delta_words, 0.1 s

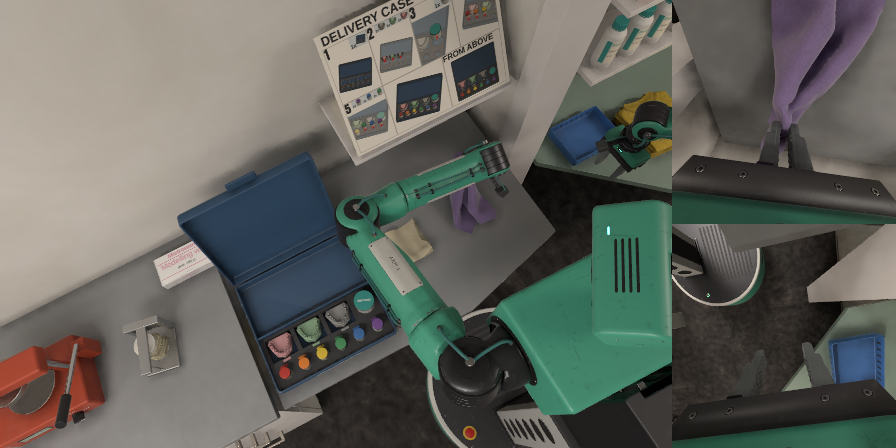R 572 1255 632, -13 99 -6, -43 0 90, 46. L 194 1260 661, -19 90 38, -90 0 -44, 11. Base. Camera 1365, -13 92 37, 99 14 0

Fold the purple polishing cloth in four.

R right 0 L left 4 down 12 away 8 tipaway 0 close 5 B500500500
